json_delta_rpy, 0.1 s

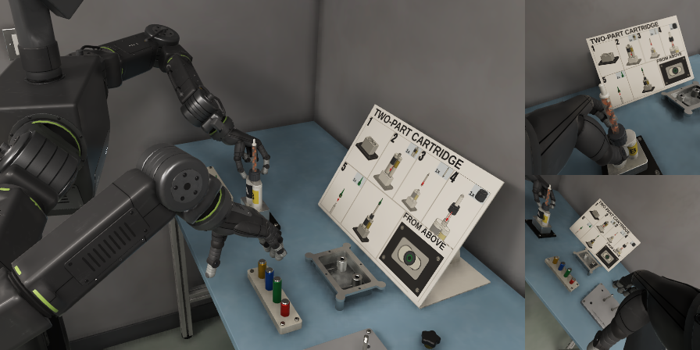R 370 -343 284, 0 0 -100, 91 42 0, 81, tips 13 -10 103, 18 89 104, 3 90 105, -11 90 102, -24 88 86. L 443 159 141, 15 -43 -89, -94 -34 0, 39, tips 13 -13 104, 20 -65 105, 5 -65 105, -9 -34 55, -18 -33 50. Camera 329 -943 772, 11 86 -50, 99 -12 0

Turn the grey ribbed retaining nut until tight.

{"left": {"position": {"x": -0.8, "y": -0.3, "z": -0.6}, "rotation": {"roll": 0.0, "pitch": 0.0, "yaw": 3.8}}}
